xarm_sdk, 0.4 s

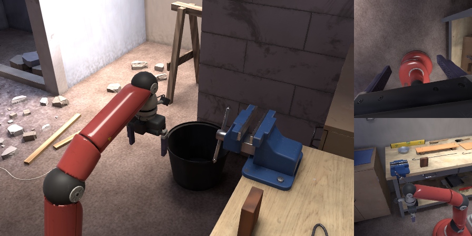R 446 -51 813, 0 0 -100, 0 -100 0, 110. Camera -283 -543 1518, 73 39 -56, 47 -88 1
arm.set_servo_cartesian([446.1, -50.9, 812.9, 180.0, 0.1, 0.0])
arm.set_gripper_position(850)

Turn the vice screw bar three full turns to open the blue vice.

arm.set_servo_cartesian([446.6, -51.1, 840.5, 180.0, 0.1, 0.0])
